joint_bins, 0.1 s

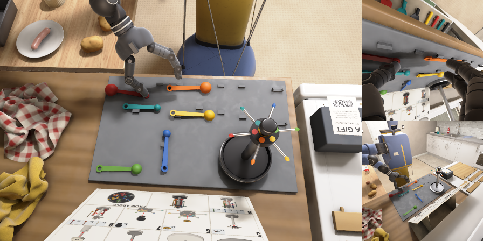R joints 114 60 -113 133 -42 -4 42, 663 -133 900, 35 53 -77, -55 78 29, 98, tips 0 -60 177, 15 60 178, -15 60 178. Torso joints 529. Base. Camera 1040 47 1555, -37 -12 -92, -21 98 -5

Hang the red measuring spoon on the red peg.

128 129 128 128 128 128 128 168 128 128 128 128 128 128 128 128 128 128 128 128 128
